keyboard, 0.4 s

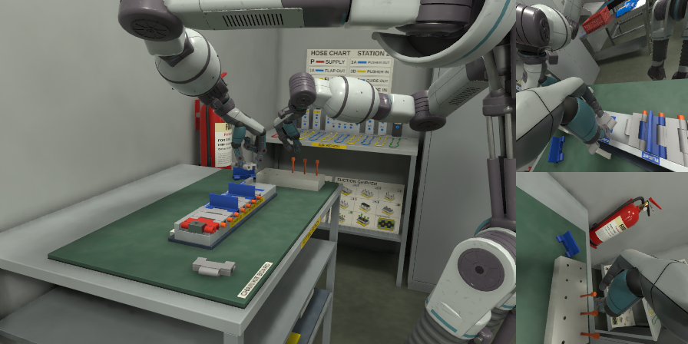R 130 279 1419, 32 92 23, -55 -1 83, 9, tips 21 37 153, 23 79 155, 9 54 93. L -21 284 1203, 0 100 -1, -96 0 -30, 8, tips 22 -39 153, 23 -79 155, 9 -56 79. Base. Camera 424, 0 25 97, 100 -2 0

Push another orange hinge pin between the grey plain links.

R> d2 f14 w11 q1 l1 x1 L> d29 f13 s1 q17 x8
